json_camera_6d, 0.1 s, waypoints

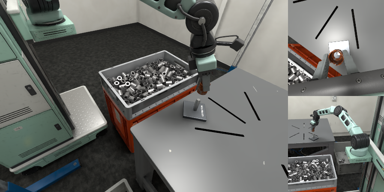R 213 -43 483, 32 71 63, -12 69 -71, 34. Camera 1078, 2 -72 -69
{"arm": {"position": [0.213, -0.043, 0.483], "rotation": [0.938, -0.152, -0.310, -0.123, 0.690, -0.713], "gripper": 0.034}}

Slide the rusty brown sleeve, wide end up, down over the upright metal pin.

{"arm": {"position": [0.214, -0.039, 0.480], "rotation": [0.934, -0.144, -0.326, -0.143, 0.687, -0.712], "gripper": 0.001}}
